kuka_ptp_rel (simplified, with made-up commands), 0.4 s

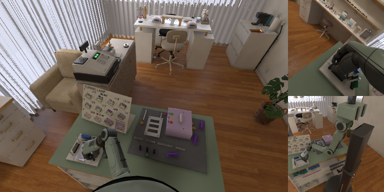R joints -14 11 78 41 -77 -74, 507 258 67, -3 9 -100, 11 99 9, 2, tips 20 45 148, 31 70 150, 8 63 149, -14 51 67. Torso joints 838. Base. Camera 109 -13 990, 69 -11 -72, -16 -99 0

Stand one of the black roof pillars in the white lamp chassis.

PTP_REL {A1 0.02, A2 0.02, A3 -0.40, A4 0.06, A5 0.28, A6 -0.28}
GRIP(0.0)
SET_thumb({thumb_x 0.4, thumb_y -3.3, thumb_z 1.5})
SET_index({index_x 0.4, index_y 2.9, index_z 1.4})
SET_middle({middle_x 0.1, middle_y 1.0, middle_z 0.6})
